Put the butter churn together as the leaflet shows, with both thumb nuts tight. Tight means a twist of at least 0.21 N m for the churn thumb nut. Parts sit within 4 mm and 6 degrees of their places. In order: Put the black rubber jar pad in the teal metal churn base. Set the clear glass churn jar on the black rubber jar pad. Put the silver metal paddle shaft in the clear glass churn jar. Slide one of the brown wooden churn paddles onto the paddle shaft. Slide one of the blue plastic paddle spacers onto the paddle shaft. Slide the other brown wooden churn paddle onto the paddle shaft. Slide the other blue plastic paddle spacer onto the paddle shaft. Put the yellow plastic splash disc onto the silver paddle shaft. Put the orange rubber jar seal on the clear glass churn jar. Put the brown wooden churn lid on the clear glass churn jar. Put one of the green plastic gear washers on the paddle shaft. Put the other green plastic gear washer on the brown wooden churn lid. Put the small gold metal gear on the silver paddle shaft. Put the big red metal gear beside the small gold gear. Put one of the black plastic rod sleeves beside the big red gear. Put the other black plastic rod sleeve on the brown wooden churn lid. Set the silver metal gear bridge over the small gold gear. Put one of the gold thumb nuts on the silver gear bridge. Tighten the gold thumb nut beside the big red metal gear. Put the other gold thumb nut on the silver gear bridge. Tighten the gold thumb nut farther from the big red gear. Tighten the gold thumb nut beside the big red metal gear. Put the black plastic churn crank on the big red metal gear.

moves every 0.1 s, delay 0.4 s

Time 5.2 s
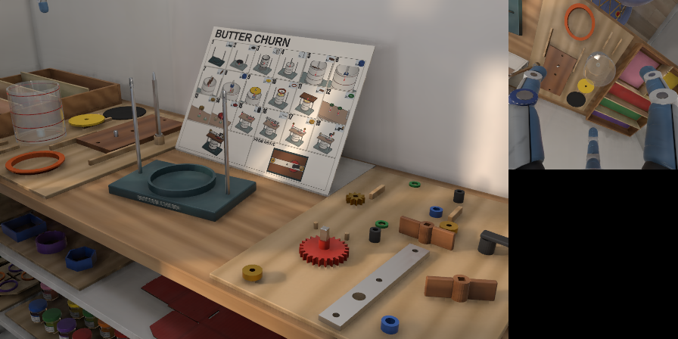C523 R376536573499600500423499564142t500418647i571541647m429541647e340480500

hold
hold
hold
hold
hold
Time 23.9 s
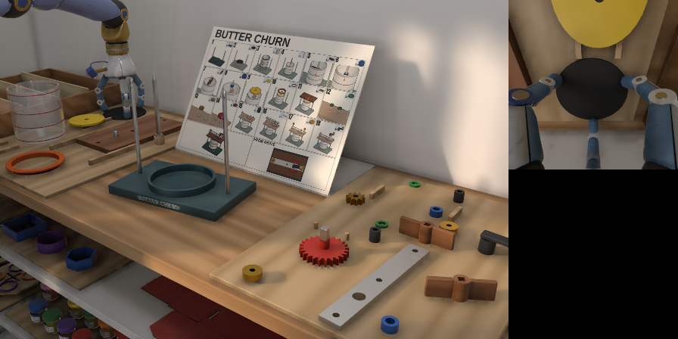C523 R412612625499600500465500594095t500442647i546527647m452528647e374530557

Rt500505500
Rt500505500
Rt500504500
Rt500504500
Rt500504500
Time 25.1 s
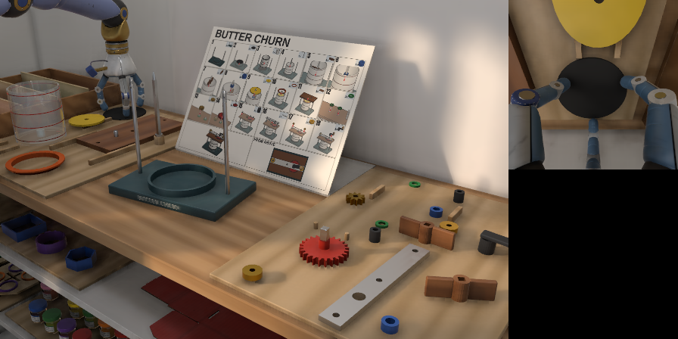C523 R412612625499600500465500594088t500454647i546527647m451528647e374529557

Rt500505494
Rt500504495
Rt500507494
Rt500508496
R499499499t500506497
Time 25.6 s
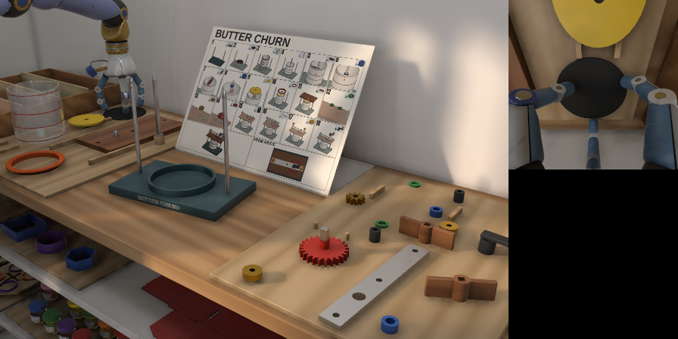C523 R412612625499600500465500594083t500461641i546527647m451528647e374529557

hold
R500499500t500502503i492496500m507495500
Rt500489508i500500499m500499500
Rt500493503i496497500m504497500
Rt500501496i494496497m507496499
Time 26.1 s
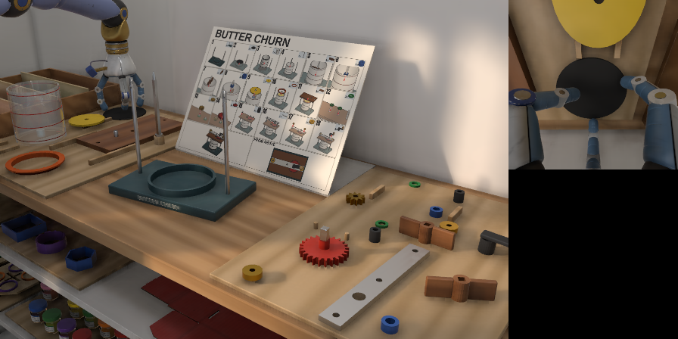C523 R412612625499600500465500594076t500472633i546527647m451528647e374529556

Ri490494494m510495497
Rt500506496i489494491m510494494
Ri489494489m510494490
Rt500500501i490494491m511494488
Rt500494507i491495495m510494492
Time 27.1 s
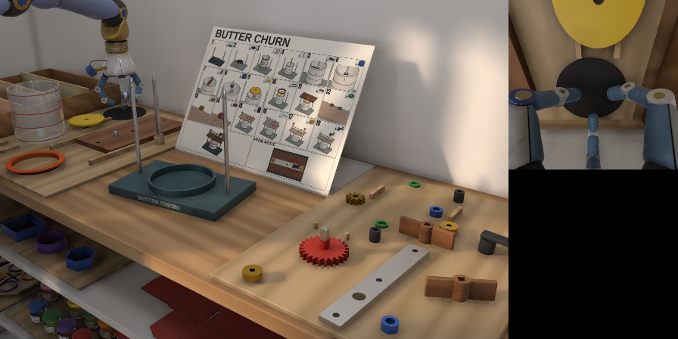C523 R412611625499600500465500594044t500471635i525514633m473516634e374529556

Ri496497500m505497500
Rt500502499i499499499m503499499
Rt500517491i489493491m510494491
Rt500507491i499499500m501499500
Rt500509493i500500502m500500502
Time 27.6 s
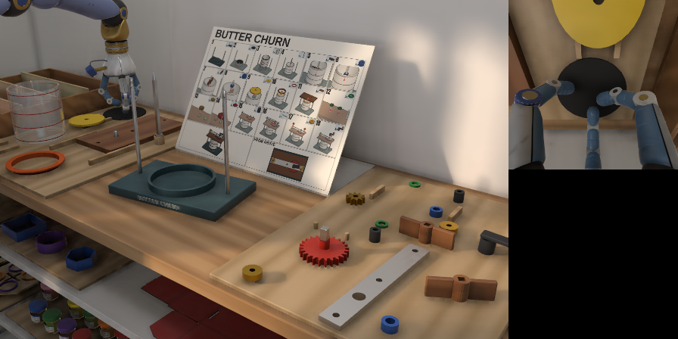C523 R412611625499600500465500594029t500461641i511507633m487507633e374529556

Rt500507498
hold
Rt500506500
Rt500508500
hold
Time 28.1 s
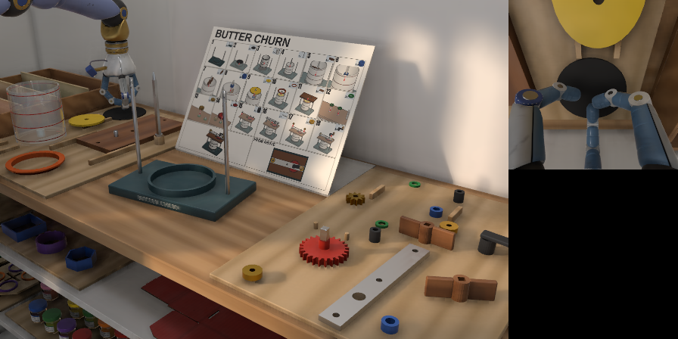C523 R412611625499600500465500594015t500471633i508504631m492504631e374529556

Rt500506500
Rt500506500
Rt500504497i495497496m505497496
Rt500510493i487492489m514492489
Rt500509492i487493488m514492488
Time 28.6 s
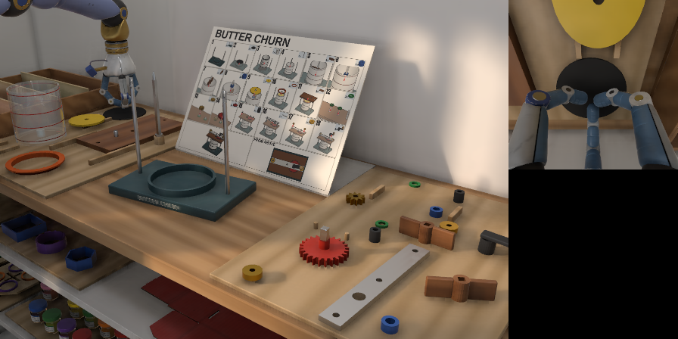C523 R412611625499600500465500594009t500482633i509505633m491505633e374529556

R500499499t500504498i494498495m506497495
R500498499t500498501i503503500m497503500
Rt500489503i512509503m488508502
R499497500t500495503i507505503m493505503
R499496500t500492501i510506502m491506502
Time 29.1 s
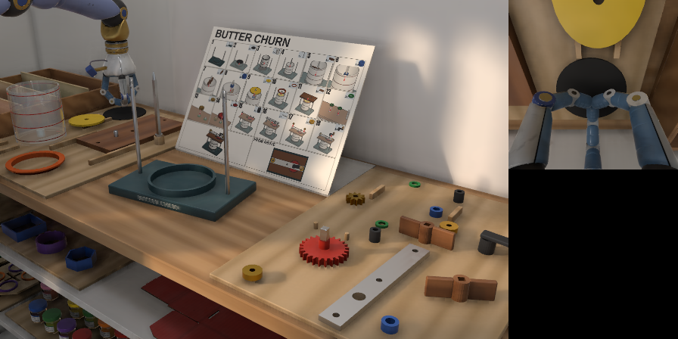C523 R412611625499600500465500594000t500490630i506502630m494503630e374529556

R499497499t500498500i503502501m497502501
R499497499t500492500i507504500m493504500
R500497499t500498500i502501500m497501500
R500497499t500493500i506504500m494503500
R500497499t500498500i502501500m498501500
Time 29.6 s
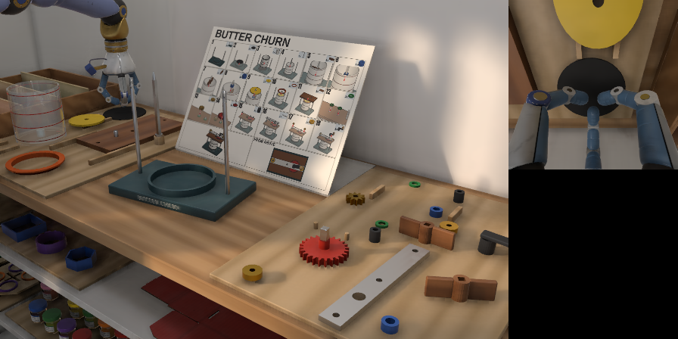C523 R412610625499600500465500594017t500483633i514508632m486508633e374528556

R499497499t500492500i507504500m493504500
R499497499t500498500i502501500m498501500
R499497500t500493501i506504501m494504501
R500497500t500498500i502501500m498501500
R500498499t500494503i507504504m494504504
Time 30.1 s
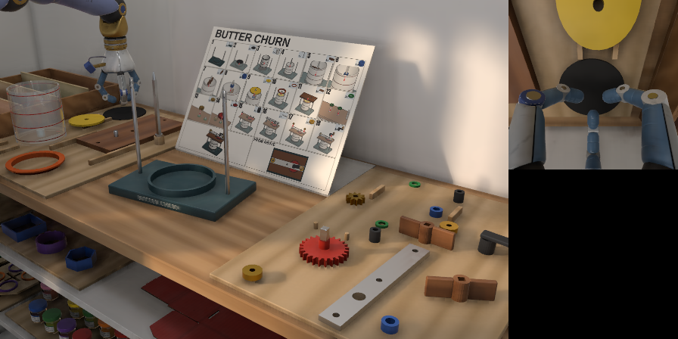C523 R411609625499600500465500594031t500476632i520512632m480512633e374526556

R500498499i505502503m495503503
Rt500493507i509505509m491505509
Rt500490511i511506511m489506511
Rt500483510i514508509m486508509
Rt500484506i515509505m485508505
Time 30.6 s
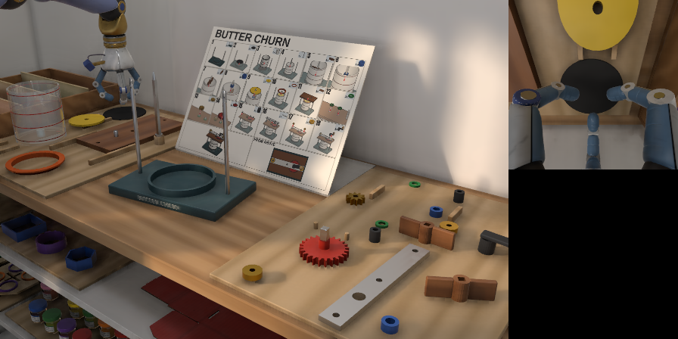C523 R411608624499600500465500594045t500469633i526515633m474515634e374525555

Rt500483502i515509502m485509502
Rt500487500m488507500
Rt500490500i507504500
hold
hold
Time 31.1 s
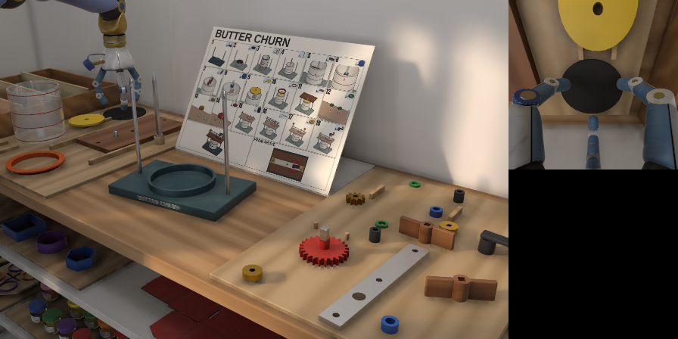C523 R411607624499600500465500594084t500451646i544525646m457525646e374525555

hold
Rt500498500i502501500m498501500
Rt500492501i507504501m494504501
Rt500488501i512507500m488507501
Rt500488501i513508500m487508500
Rt500489499i509506499m490505499
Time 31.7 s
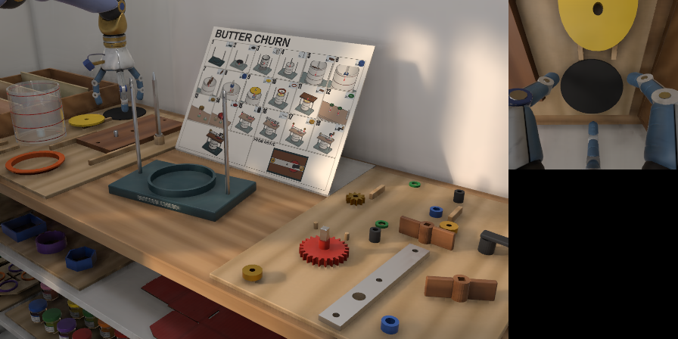C523 R411607624499600500465500594111t500436647i555532647m445532646e374525555

hold
hold
Ri501500500
Rt500502500i499499500m502499500
Rt500505501i496497502m505498502
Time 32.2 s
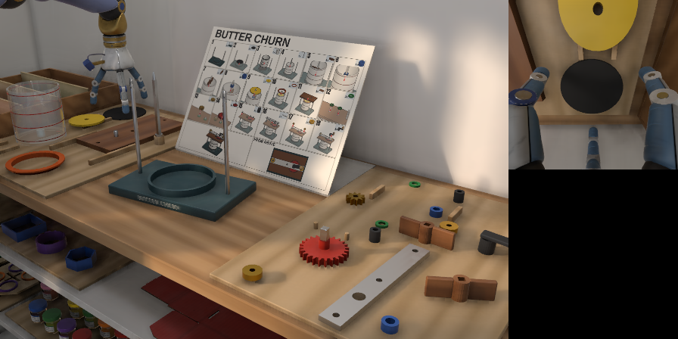C523 R411607624499600500465500594142t500420647i570541647m430540647e374525555

R500500500t500502500i499499500m502499500
R501501501t500504500i497498500m504498500
R501502502t500503499i496498499
R501502502t500504500i497498500m503498500
R502502501t500503500i497498500m504498500
Rt500503500i497498500m504498500
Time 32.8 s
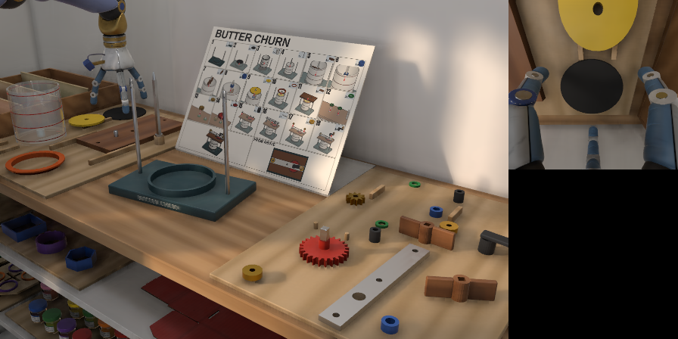C523 R411607624499600500465500594141t500422647i568539648m432539647e374525555

R501501501t500503500
Rt500503500i497498500m503498500
Rt500503500i497499500
Ri500500499m500499500
Rt500507501i489494501m511494501
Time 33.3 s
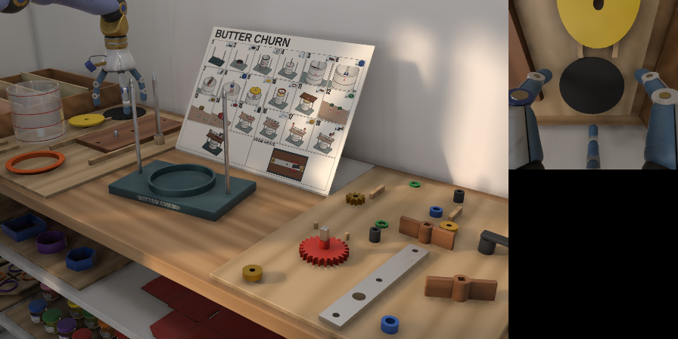C523 R412608625499600500465500594131t500426647i564537647m437536647e374527556

Rt500499500i500500499m500500499
Rt500504501i494496501m506497501
R500500499t500497499i505503499m494504499
R501504499t500497499i505503499m495503499
R502508499m494503499
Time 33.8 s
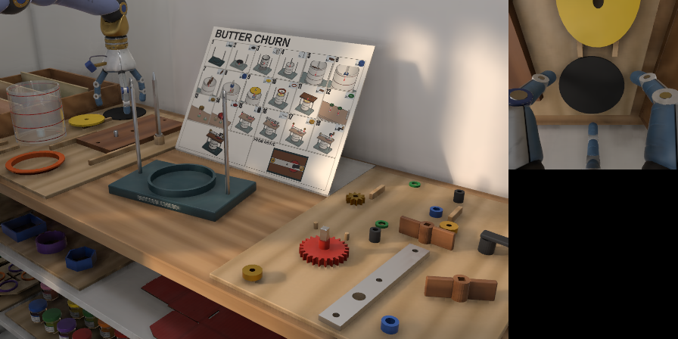C523 R412609625499600500465500594115t500433647i556533647m444532647e374528556

R501509499
R500507499
R500506499
R501505500
R501503500
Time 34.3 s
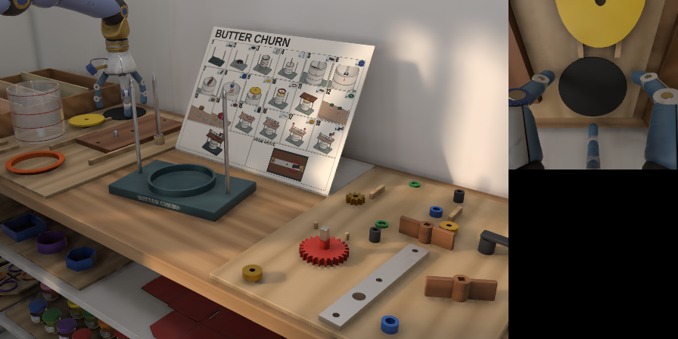C523 R412611625499600500465500594124t500430646i561535646m440535647e374529556

R500501500
hold
hold
Rt500507500i495497500m504498500
Rm505498500
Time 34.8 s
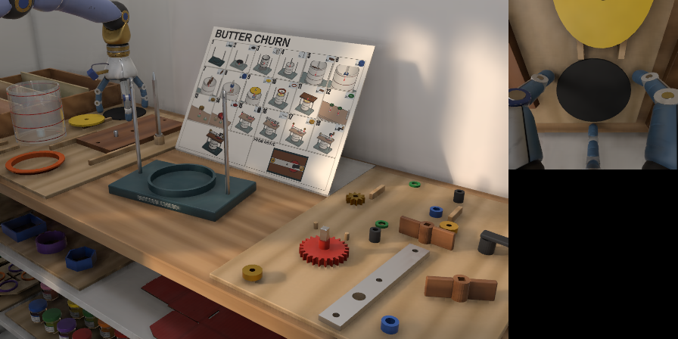C523 R413614625499600500465500594125t500429646i561535646m439535647e374530556

Ri495497500m505498500
Ri494497500m505497500
Ri494496500m505497500
Rt500501500m505497500
Rt500502500i498499501m501499500
Rt500502501i494496501m505497501
Rt500509501i485491501m514492501
Rt500504501i490494501m510494501
Rt500505500i491495500
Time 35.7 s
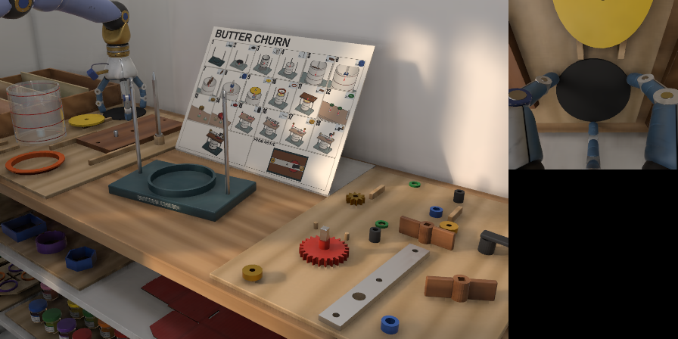C523 R413614625499600500465500594110t500436646i554531646m445532646e374530556

Rt500505500i491495500m508495500
Ri491495500m508495500
Rt500506500i491495500m509495500
Rt500507500i490494500m509495500
R500502499t500507500i489494500m510495500
Rt500507500i487493500m511494500
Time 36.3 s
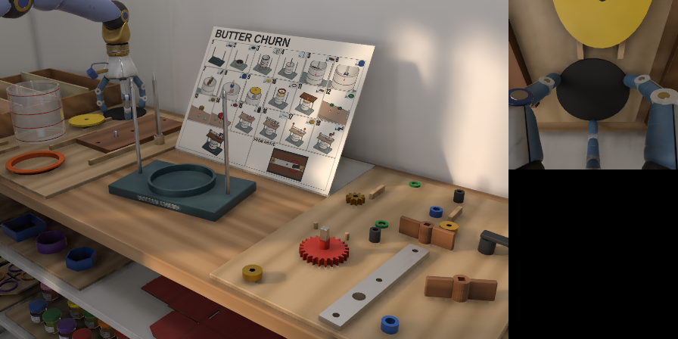C523 R413613625499600500465499594104t500438647i551529646m448530647e374530556

Rt500506500i486493499m513494500
R500501499t500506500i485492499m514493500
Rt500507500i484491499m516492500
R500500499t500508500i483491499m517491499
Rt500509500i481490498m518491499
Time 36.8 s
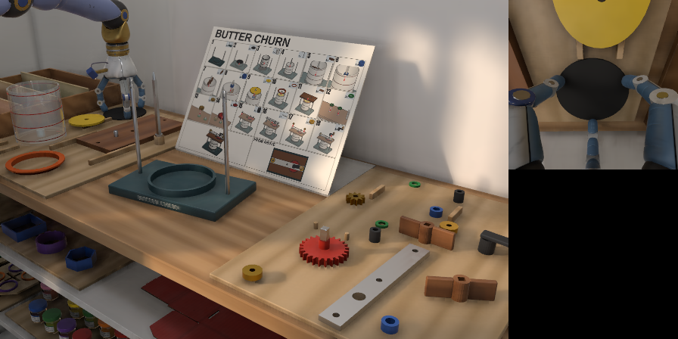C523 R412613625499600500465499594095t500445647i548527647m450527647e374529556

R501500499t500510500i480490498m519491499
R501499499t500507499i480490497m521491498
Rt500506499i478489497m523491498
R500499498i479490497m522491498
Rt500497500i486494499m515495499
Rt500492501i496500500m507500500
R500499500t500490500i513508501m490508500
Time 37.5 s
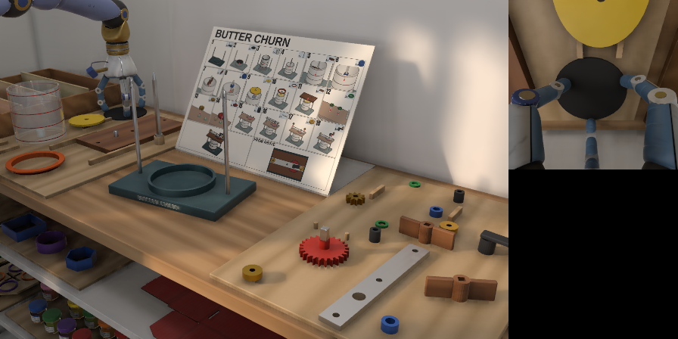C523 R412612625499600500465500594088t500454647i547525647m449524647e374529556

Ri513508501
Rt500496500m494505500
hold
hold
Rt500496500i503502500m497502500
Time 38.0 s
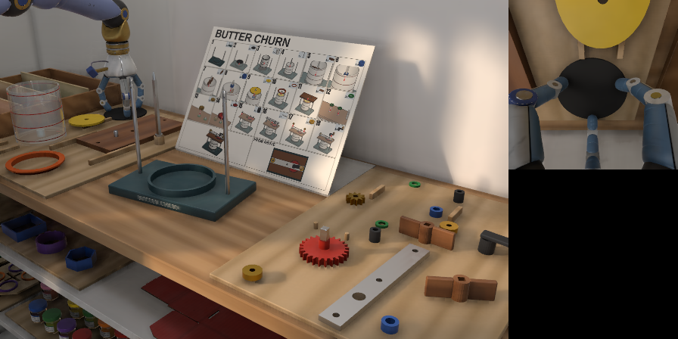C523 R413612625499600500465500594083t500448646i542524647m457524647e374529556

Rt500495500i504503500m496503500
R500499499i504502500
hold
hold
hold
Rt500498500i502501500m498501500
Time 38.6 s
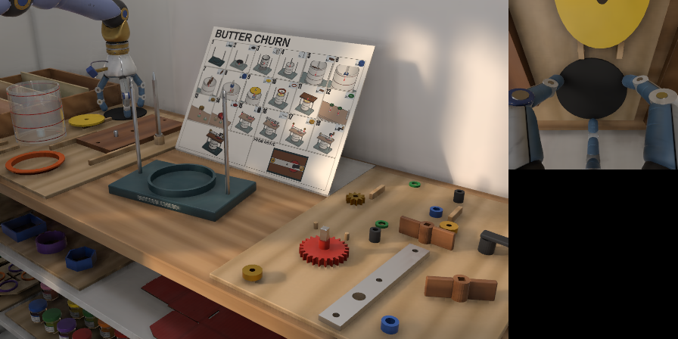C523 R413612625499600500465500594097t500443647i549528647m451528647e374529556

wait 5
Rt500502500i499500500m501499500
hold
Ri500501500m500499500
R500500500t500505500i495497500m506497500
Rt500501500i500499500m501500500
Rt500503500i495497500m505497500
R500501500t500499500i501500500m499501500
Rt500499500
R500502500m498501500
R500503500
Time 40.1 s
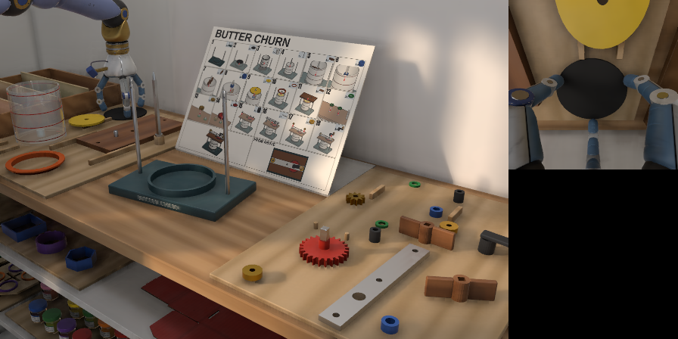C523 R413612624499600500465500594099t500443647i550529647m450528647e374529556

hold
hold
hold
Rm499500500
hold
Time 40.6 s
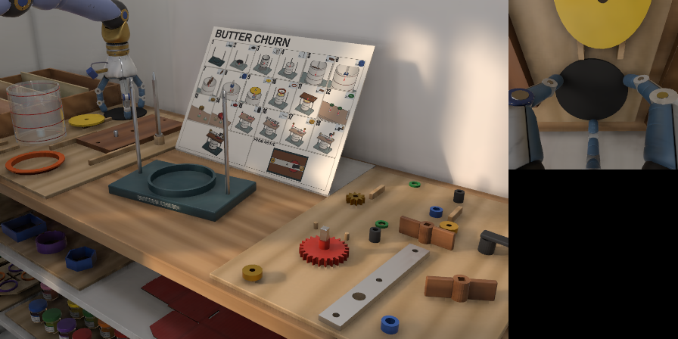C523 R413613624499600500465500594099t500442647i550529647m450529647e374529556

hold
hold
Rt500503500i498499500m502499500
Rt500505500i493496500m504497500
Ri491495500m501500500
Rt500499500i496498500
Ri496498500
Rt500501500m504498500
Rt500505500i492496499m509495500
hold
Rt500505500i492496500
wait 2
R500500500
R501499500t500504500i491496499m509495500
R501498499t500504500i490495499m511495500
R500497499t500501500i493497499m507497500
R499496500t500498500i501500500m500501500
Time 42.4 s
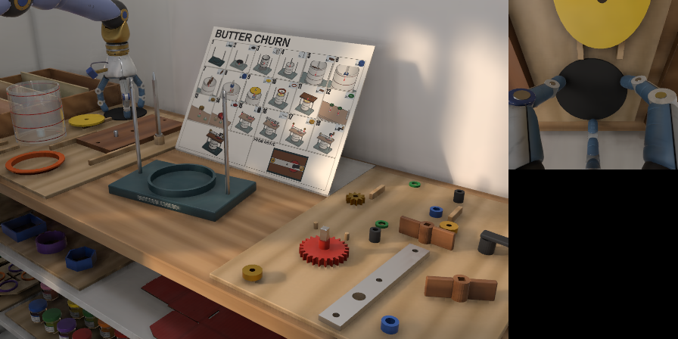C523 R412613625499600500465500594093t500447646i547526647m450528646e374529556

R499496500t500499500i504502501
Rt500494500i510506501m492504500
R500498500t500492500i511506500m491505500
hold
R500499500
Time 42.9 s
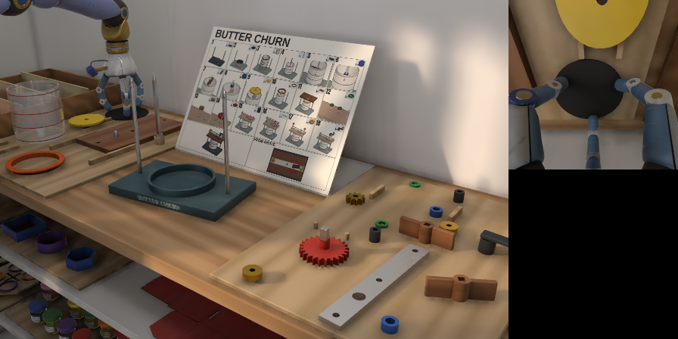C523 R412611625499600500465500594079t500450646i539522646m459524646e374529556

hold
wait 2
Rt500496501i503502501m497502501
Rt500489502i510506502m490506502
Rt500483501i516510501m484509501
Rt500484500i516510499m484509499
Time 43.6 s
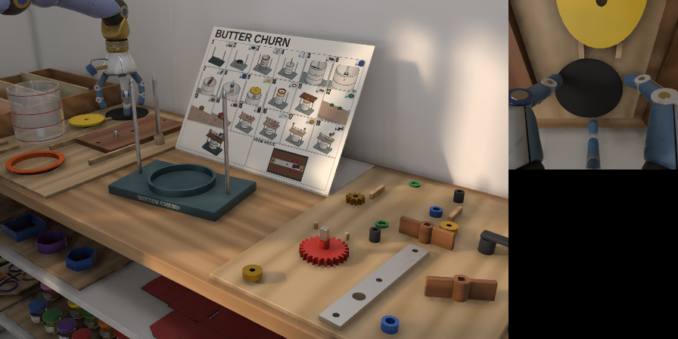C523 R412611625499600500465500594101t500441646i551529646m449529646e374528556

Rt500489499
Rt500492498i505503499m495503499
Rt500496499
Rt500498499
Rt500502500i498499500m502499500
Rt500503500
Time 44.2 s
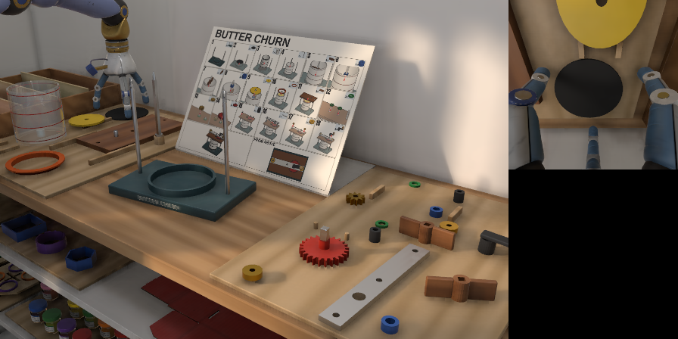C523 R412611625499600500465500594140t500423648i568539647m433539647e374528556

R501500499t500504500i498499500
Rt500503501i499499501
R501500500t500509503i488493504m511493504
R501500500t500501500i498499500m502499500
R502500499t500505499i495497499m505497499
Rt500507498i495497498m505497498
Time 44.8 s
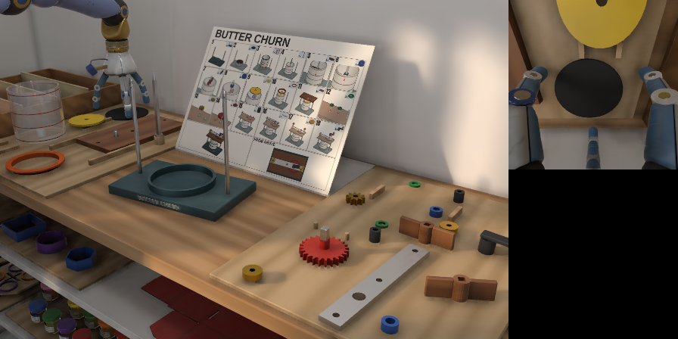C523 R413611624499600500465500594142t500420646i569540647m431540647e374528556

R501499499t500509499i493496499m507496499
R501500500t500508499i491495499m509495499
R501500500t500507500i497498500m503498500
R501500500t500506500i497498500m504498500
Rt500499501i494497500m506496500
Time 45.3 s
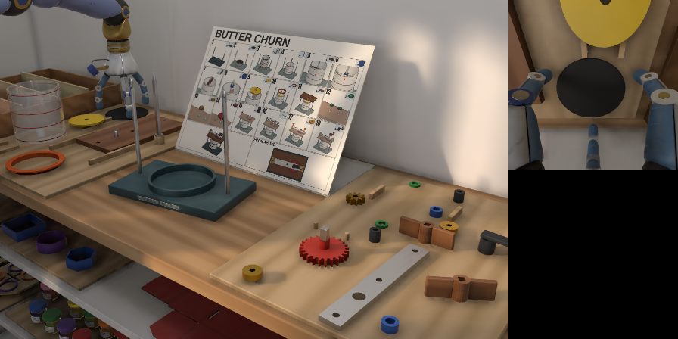C523 R413611624499600500465500594126t500428647i561536647m438535647e375529556

Rt500510501i478487499m523487499
Rt500499500i498499500m502499500
Rt500503500i498499500m502499500
Rt500498499i510506500m490506500
hold
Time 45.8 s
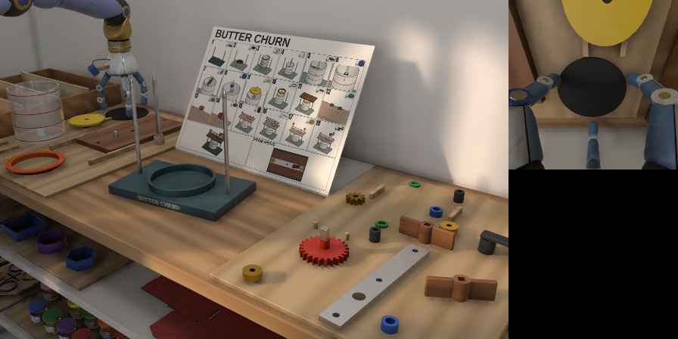C523 R414611624499600500465500594107t500439647i553531647m447531647e375529556

hold
hold
hold
Rt500501500i499499500m501499500
hold
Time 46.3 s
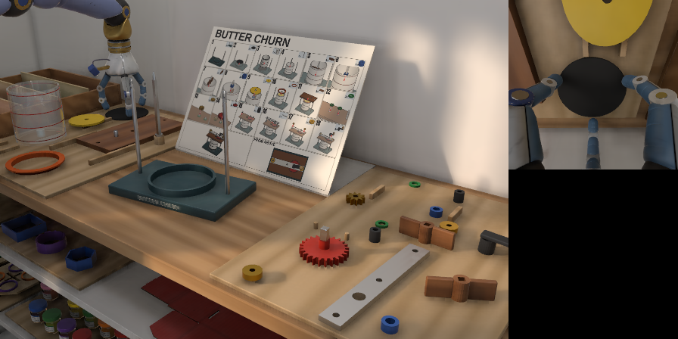C523 R414611624499600500465500594099t500441647i550529647m451528647e375529556

Rt500501500
Rm501500500
R501499499
hold
R500500500
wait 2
R500501500
R500502500
R500502500
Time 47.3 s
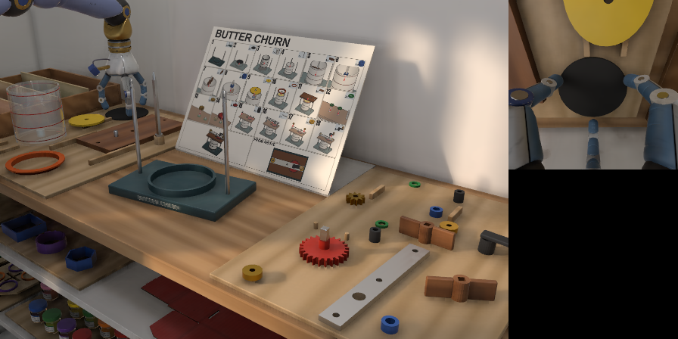C523 R414611624499600500465500594100t500442646i551529647m450529647e375529556

R500502499
R500503499
hold
R500501500
hold
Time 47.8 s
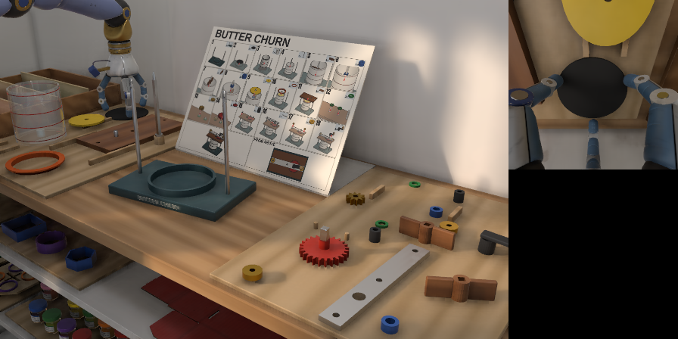C523 R414612624499600500465500594100t500442646i551529647m450529647e375530556

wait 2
Rt500505500i496498500m505497500
R500500500t500511500i491495500m509494500
Rt500511500i490494500m504497500
Rt500499500i498499500m503498500
Rt500497500i494497500m507497500
Rt500497500m508497500
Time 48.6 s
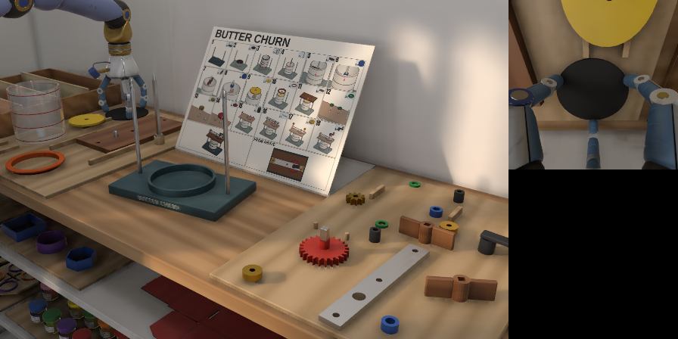C523 R414612624499600500465500594098t500443646i550529647m451529647e375530556

Rt500505500i490495499m512494499
hold
hold
Rt500506499i491495499m509495499
Rt500507499i493496499m507496499
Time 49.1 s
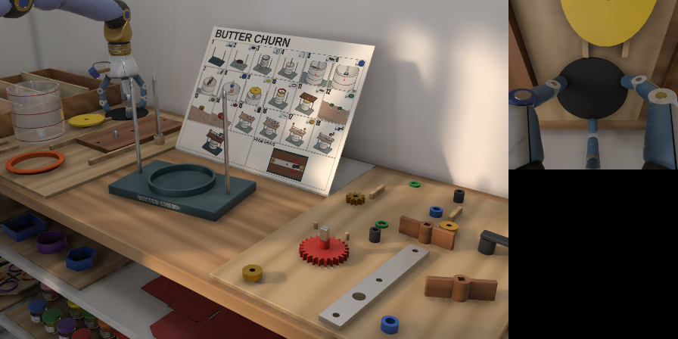C523 R414612624499600500465499594092t500448647i547527647m452527647e375530556

Rt500506500i494497500m504498500
Rt500498501i503502501m495503501
Rt500495501i506503501
hold
Rt500496500i502501500m495503501
